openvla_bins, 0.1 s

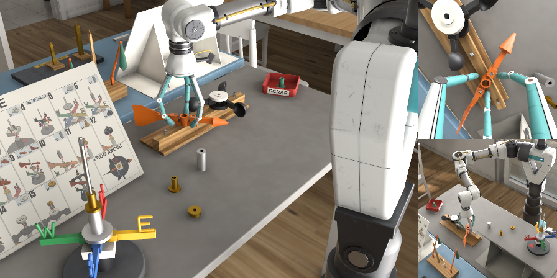R -70 -54 1281, 0 83 55, -17 54 -82, 52, tips 0 -32 200, 28 16 200, -28 16 200. Base. Camera 1462, 0 -83 -55

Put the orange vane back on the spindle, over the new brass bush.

128 128 128 128 128 128 55 128 132 128 124 126 128 132 126 128 128 128 128
